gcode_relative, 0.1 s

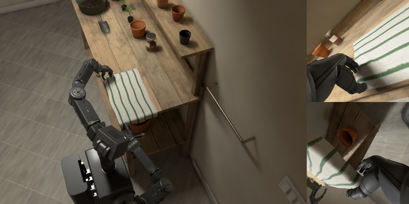R 235 378 -10, -5 98 17, -1 17 -98, 55, tips 13 5 104, 18 73 106, 3 73 105, -11 74 102, -23 74 92. L 239 783 33, -1 0 -100, -96 -27 0, 36, tips 13 -15 104, 18 -63 105, 3 -65 105, -11 -65 102, -23 -66 92. Camera 22 -661 1623, 22 56 -80, 93 -36 0

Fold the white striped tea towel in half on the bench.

T1 G91 G1 X0.1 Y0.0 Z3.4 A0.0 B0.0 C0.0 S56.0
T2 G91 G1 X0.0 Y-0.2 Z-3.0 A0.0 B0.0 C0.0 S32.0
T2 M100 (thumb) -0.4 2.9 1.0
T2 M100 (index) 0.0 -1.7 0.4
T2 M100 (middle) 0.0 -1.0 0.5
